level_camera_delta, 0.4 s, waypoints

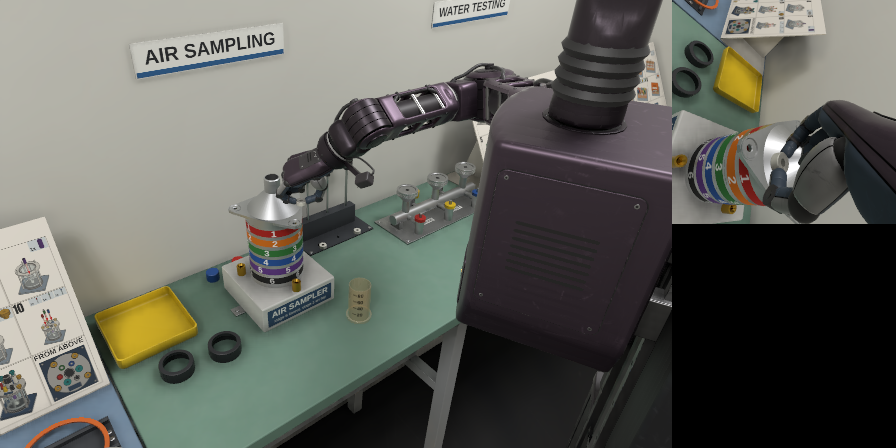R -59 460 783, -9 94 34, -99 -5 -14, 6, tips 14 25 90, 15 51 92, 6 37 54, -9 36 49, -18 34 44. Base. Camera 1487, 1 54 84, 100 -1 0

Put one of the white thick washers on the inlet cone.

R489517487500500500497t500501499i500497499m500500502r500499501l501500501 B500500500
